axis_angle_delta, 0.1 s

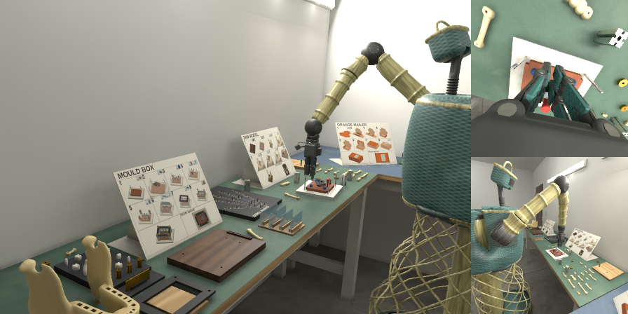R 632 63 960, -1 0 -100, 20 -98 0, 8. Base. Camera -273 1917 1487, 58 -78 -22, -79 -61 4

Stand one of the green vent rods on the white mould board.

position: 0.0 -0.1 -1.2; rotation: 0.24 -0.91 -0.34 0.1; gripper: 0.0
base: 0.0 0.0 0.0
